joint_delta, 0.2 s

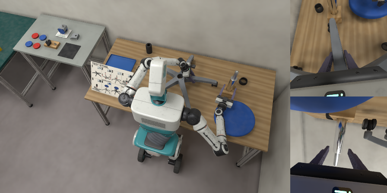R joints -34 46 11 116 116 23 110, 497 -464 192, 99 -16 0, 16 99 0, 80. L joints 106 -10 -131 61 -35 38 141, 536 -165 147, 9 -46 -88, -99 -11 -5, 45. Torso joints 328. Base. Camera -594 -252 1806, 44 23 -87, 31 -94 -9

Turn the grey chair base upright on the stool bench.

R499497501500495498502500 L487501513501453496526490 T501
